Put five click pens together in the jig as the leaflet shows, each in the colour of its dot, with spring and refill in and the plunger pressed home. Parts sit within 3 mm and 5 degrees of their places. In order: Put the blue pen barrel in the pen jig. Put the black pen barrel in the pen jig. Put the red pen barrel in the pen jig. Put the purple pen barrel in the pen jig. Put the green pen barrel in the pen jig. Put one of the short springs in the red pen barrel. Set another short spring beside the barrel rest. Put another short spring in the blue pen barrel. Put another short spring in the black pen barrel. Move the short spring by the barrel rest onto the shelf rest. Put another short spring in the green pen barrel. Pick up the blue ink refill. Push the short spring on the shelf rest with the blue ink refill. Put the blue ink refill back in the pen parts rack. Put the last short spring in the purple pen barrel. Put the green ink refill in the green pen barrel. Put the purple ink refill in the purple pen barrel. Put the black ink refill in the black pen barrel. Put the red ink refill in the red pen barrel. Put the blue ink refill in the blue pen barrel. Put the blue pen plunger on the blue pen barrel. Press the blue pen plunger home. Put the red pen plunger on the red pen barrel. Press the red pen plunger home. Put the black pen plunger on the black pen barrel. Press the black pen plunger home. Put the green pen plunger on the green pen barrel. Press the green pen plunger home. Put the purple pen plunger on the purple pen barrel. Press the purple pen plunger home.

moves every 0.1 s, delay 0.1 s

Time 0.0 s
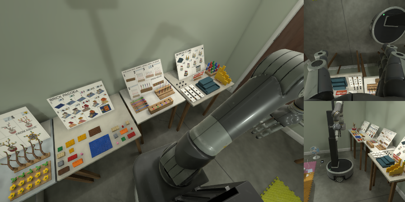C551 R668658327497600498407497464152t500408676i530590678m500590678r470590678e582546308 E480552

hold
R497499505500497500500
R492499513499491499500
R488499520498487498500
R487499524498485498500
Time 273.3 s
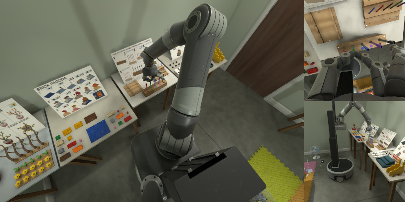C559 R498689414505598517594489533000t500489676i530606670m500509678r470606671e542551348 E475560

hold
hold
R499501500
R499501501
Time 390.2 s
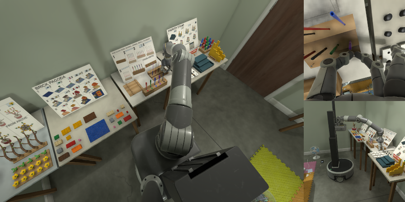C559 R538720469508599510595490530000t500486676i530608669m500510678r470612667e540606374 E475560

hold
Rr500499501
Rr500497502
R500499500
R500496500r500501499e503498500
R500492500r500500499e503493499
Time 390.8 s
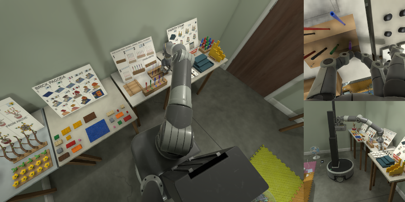C559 R538719469508599510595490530000t500486676i530605671m500510678r470608670e540606374 E475560

R500490500e501491500
R500494500r500497502
Rr500497502
hold
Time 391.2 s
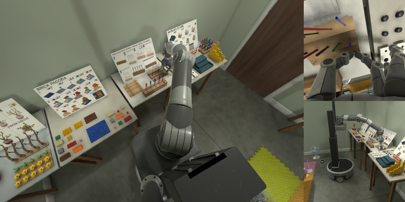C559 R538719469508599511595490530000t500486676i530605671m500510678r470608669e541607374 E475560

R500499500
hold
hold
R499491499
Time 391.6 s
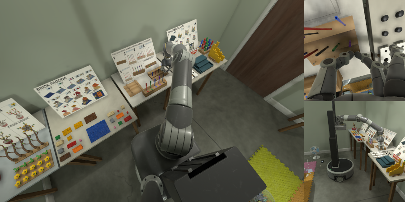C559 R538719469508599510595490530000t500486676i530605671m500510678r470606671e541606374 E475560

R498480499
R497469497
R495464495
R492463493
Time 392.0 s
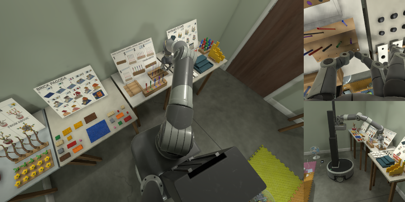C559 R538711469508599511595489530000t500486676i530605671m500509678r470606671e542599373 E475560

R489465490
R485467486
R482468483
R480472480e499467487
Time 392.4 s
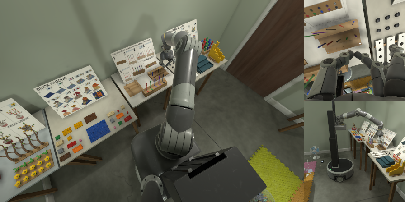C559 R533696464508599511595489530000t500487675i530605671m500509678r470606671e541584369 E475560

R479477477e499469486
R479481473e496469485
R477482470e495469483
R476485468e494471483
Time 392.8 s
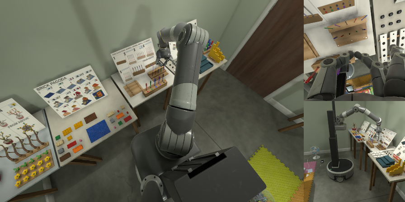C559 R524686454508599511595489530000t500487675i530605671m500509678r470606671e540569362 E475560

R476489467e493474483
R476494465e493477484
R477497464e493479485
R478499465e492481486
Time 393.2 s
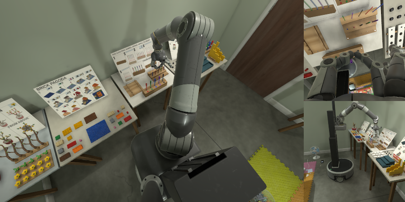C559 R513680440508599511595489530000t500487675i530605671m500509677r470606671e537557354 E475560

R479501466e492483487
R481502468e492486489
R483503471e492488490
R485504476e493492493
